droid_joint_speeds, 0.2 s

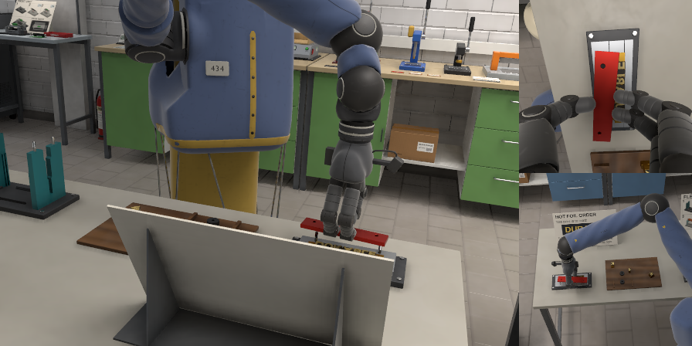R joints 121 4 -130 88 -53 32 -146, 823 68 939, 0 1 -100, 77 -64 0, 25, tips 0 -27 160, 15 21 161, -15 21 161. Torso joints 605. Base. Camera 1599 -322 1358, -90 26 -35, 26 97 4

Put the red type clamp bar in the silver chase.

[0.02, -0.05, -0.05, -0.03, 0.05, 0.03, -0.30, 0.93, 0.000, 0.000, 0.000, 0.000, 0.000, 0.000, 0.000, 0.000, 0.000, 0.000, 0.000, 0.000, 0.00]
